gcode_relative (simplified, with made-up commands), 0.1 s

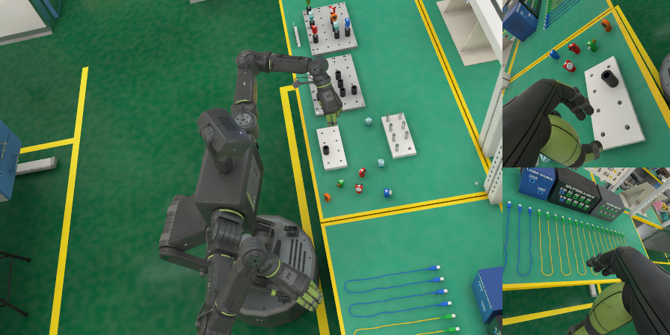R 317 -402 332, 0 0 -100, 94 -34 0, 96, tips 15 -12 123, 21 106 124, 4 106 125, -13 107 122, -28 104 102. L 326 386 97, 0 1 -100, -45 89 1, 37, tips 14 -21 124, 24 -73 125, 7 -73 125, -10 -40 66, -21 -39 59. Camera 519 -871 1750, -24 51 -83, 97 15 -19

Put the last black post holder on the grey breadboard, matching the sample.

T2 G91 G1 X-1.7 Y-22.3 Z-1.5 A0.4 B-0.2 C-2.4 S36.8
